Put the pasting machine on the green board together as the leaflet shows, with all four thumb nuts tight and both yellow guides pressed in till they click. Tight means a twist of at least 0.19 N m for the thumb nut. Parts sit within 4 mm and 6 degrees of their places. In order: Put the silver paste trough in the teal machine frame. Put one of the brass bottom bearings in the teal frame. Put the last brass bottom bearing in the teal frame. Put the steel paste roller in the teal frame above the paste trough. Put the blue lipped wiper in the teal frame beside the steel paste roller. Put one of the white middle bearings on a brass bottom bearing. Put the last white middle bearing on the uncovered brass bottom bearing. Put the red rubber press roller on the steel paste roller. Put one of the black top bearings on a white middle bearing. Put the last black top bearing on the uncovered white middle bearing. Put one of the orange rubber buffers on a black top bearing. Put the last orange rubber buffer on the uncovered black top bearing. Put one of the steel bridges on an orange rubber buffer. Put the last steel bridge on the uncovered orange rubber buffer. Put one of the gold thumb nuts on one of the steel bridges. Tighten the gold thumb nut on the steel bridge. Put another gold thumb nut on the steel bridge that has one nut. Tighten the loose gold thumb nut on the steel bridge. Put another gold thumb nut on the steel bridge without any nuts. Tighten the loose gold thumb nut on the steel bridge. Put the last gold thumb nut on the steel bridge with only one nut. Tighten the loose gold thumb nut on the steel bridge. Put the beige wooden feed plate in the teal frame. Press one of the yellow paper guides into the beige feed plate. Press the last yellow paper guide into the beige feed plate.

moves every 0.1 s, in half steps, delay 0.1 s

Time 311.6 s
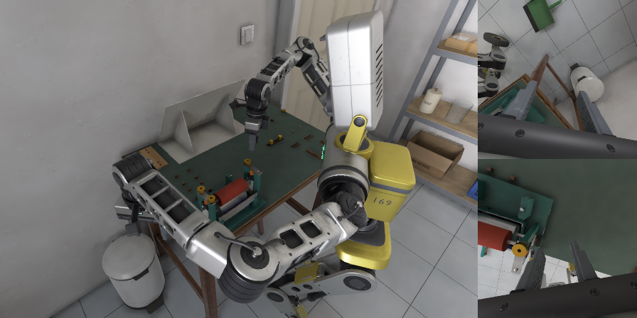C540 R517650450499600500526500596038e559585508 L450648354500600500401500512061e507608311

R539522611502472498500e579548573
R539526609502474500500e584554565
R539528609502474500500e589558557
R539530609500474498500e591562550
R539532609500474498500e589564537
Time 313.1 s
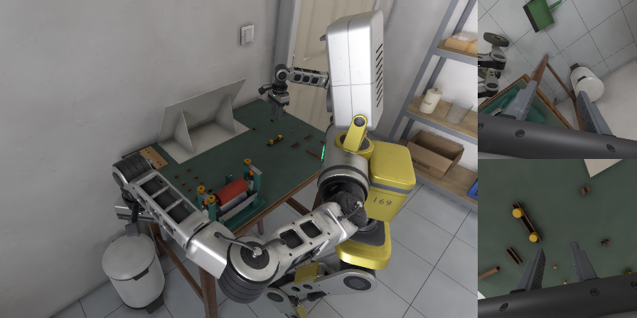C540 R548673538500600499455501589038e619628533 L450648354500600500401500512061e507608311

R539532611502474500500e511512493
R539532611502474500500e502506498
R539532611502474500500e492498501
R539532611502474500500
R537530608504474500500
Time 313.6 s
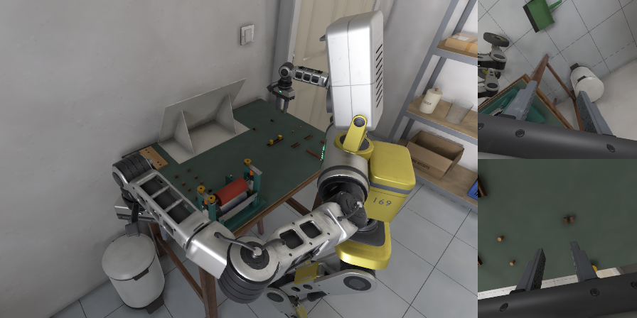C540 R559683570499600498433501574038e621630532 L450648354500600500401500512061e507608311

R536528602504476498500
R528522583504482498500
R518516558502488500500
R509508531502492500500
hold
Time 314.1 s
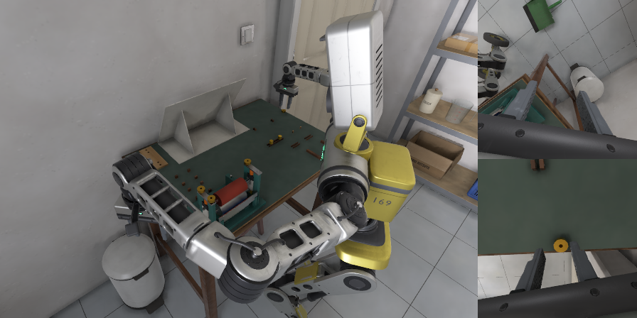C540 R566689591499600499421500562038e611626535 L450648354500600500401500512061e507608311

hold
hold
R498520504
R495538506502502498500
R498540504
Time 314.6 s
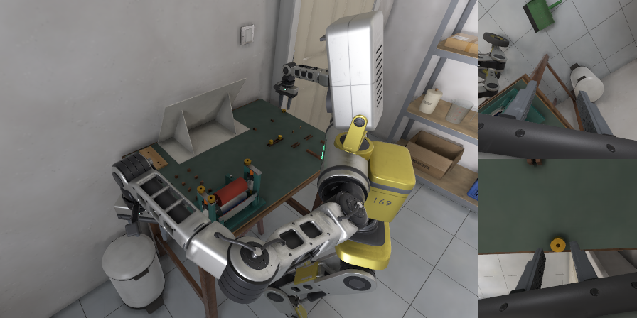C540 R566690591499600500421500561038e610626535 L450648354500600500401500512061e507608311

R500532502
R500520500
hold
hold
hold
R500500502500500500462
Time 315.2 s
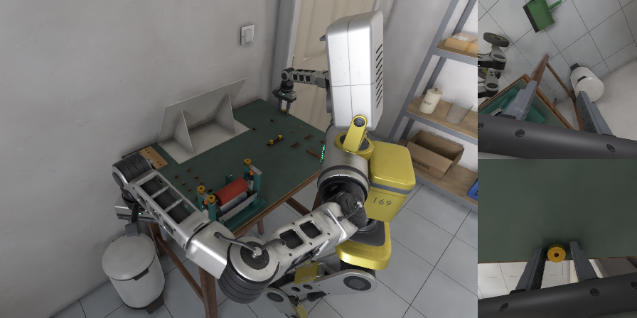C540 R566698592500600501421500561038e608626535 L450648354500600500401500512061e507608311

hold
R500500500
hold
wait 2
R495486485500492500500
R491472467500482500500
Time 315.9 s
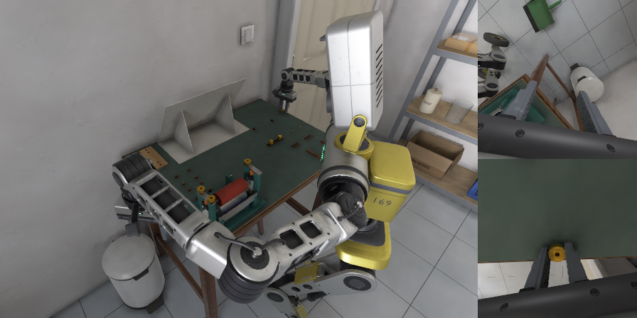C540 R566697592500600501421500561023e607626535 L450648354500600500401500512061e507608311

R484470444500470502500
R480476425500460500500
R476476417498454500500
R475474411498450500500
R472474403498446500500
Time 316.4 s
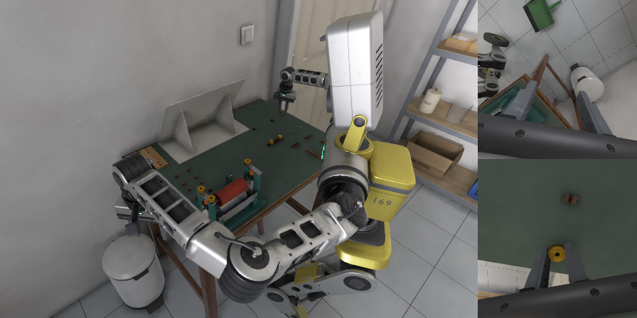C540 R561691576500600501406499535023e619629533 L450648354500600500401500512061e507608311

R469472394498442500500
R469472388498438500500
R469472388498438500500
R469472388498438500500
R467472388498438500500
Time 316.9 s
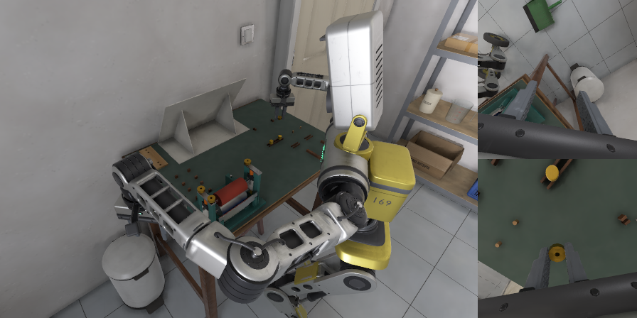C540 R554683548499600501402499482023e624631531 L450648354500600500401500512061e507608311

R467472388498438500500
R467472388498438498500
R468472386498438498500
R468472386498438500500
R469472388498438500500
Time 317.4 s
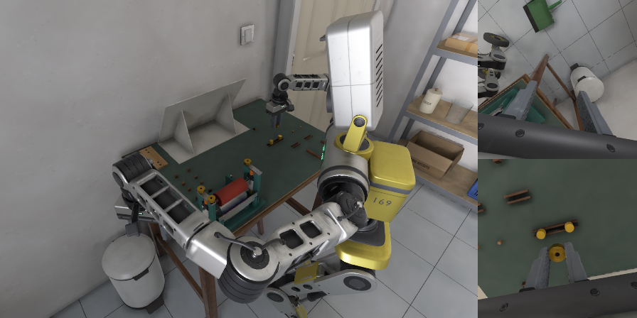C540 R545675518499600501428500431023e616627534 L450648354500600500401500512061e507608311

R469472388498438500500e421458508
R467472388498438500500e407448500
R467472388498440500500e398446491
R468472386498440500500e391448481
R468472386498438500500e388450470
